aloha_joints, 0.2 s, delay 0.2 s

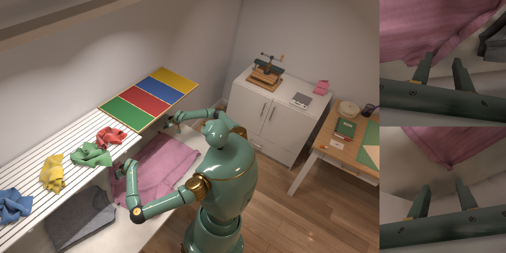R joints 84 40 -71 103 77 -98 -75, 635 -191 879, 55 0 -83, 22 96 14, 44. L joints 77 60 -64 109 81 -92 -124, 598 329 866, 50 6 -86, 25 95 21, 36. Torso joints 216. Base. Camera -226 936 2302, 36 -61 -70, -82 -57 8
[1.338, 1.050, -1.122, 1.896, 1.420, -1.602, -2.165, 0.33, 1.459, 0.700, -1.233, 1.800, 1.351, -1.713, -1.318, 0.40, 0.216, 0.000, 0.000, 0.000]

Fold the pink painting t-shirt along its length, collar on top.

[1.309, 1.049, -1.101, 1.906, 1.356, -1.495, -2.235, 0.33, 1.459, 0.700, -1.233, 1.800, 1.351, -1.713, -1.318, 0.40, 0.216, 0.000, 0.000, 0.000]
